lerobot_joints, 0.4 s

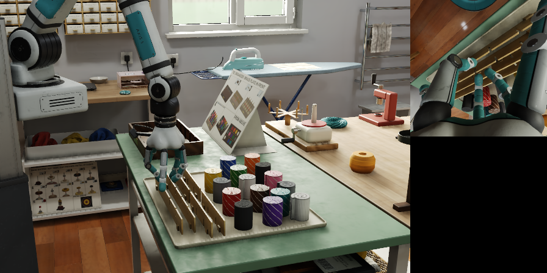R joints 56 34 126 0 20 -37, 284 -335 900, 0 0 -100, 94 -33 0, 24, tips 0 -19 146, 113 -37 129, 12 17 146, -12 17 146, -113 -37 129. Torso joints 780. Base. Camera -382 -1441 1396, 56 78 -28, 81 -59 -1
{"j1.pos": 56.3, "j2.pos": 33.9, "j3.pos": 126.2, "j4.pos": 0.3, "j5.pos": 20.1, "j6.pos": -37.3, "grip.pos": 15, "thumb_x.pos": 0.0, "thumb_y.pos": -19.0, "thumb_z.pos": 146.4, "index_x.pos": 112.9, "index_y.pos": -36.8, "index_z.pos": 129.1, "middle_x.pos": 12.0, "middle_y.pos": 16.8, "middle_z.pos": 146.2, "ring_x.pos": -12.0, "ring_y.pos": 16.9, "ring_z.pos": 146.2, "little_x.pos": -112.9, "little_y.pos": -36.8, "little_z.pos": 129.1, "t1.pos": 780.0, "forward.pos": 0.0, "left.pos": 0.0, "turn_left.pos": 0.0}

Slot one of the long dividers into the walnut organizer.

{"j1.pos": 56.3, "j2.pos": 38.4, "j3.pos": 124.7, "j4.pos": 0.3, "j5.pos": 17.0, "j6.pos": -37.3, "grip.pos": 4, "thumb_x.pos": 0.0, "thumb_y.pos": -7.3, "thumb_z.pos": 140.0, "index_x.pos": 107.4, "index_y.pos": -35.2, "index_z.pos": 133.5, "middle_x.pos": 6.1, "middle_y.pos": 8.8, "middle_z.pos": 141.4, "ring_x.pos": -6.1, "ring_y.pos": 8.8, "ring_z.pos": 141.4, "little_x.pos": -107.4, "little_y.pos": -35.2, "little_z.pos": 133.5, "t1.pos": 780.0, "forward.pos": -0.1, "left.pos": 0.1, "turn_left.pos": 0.0}
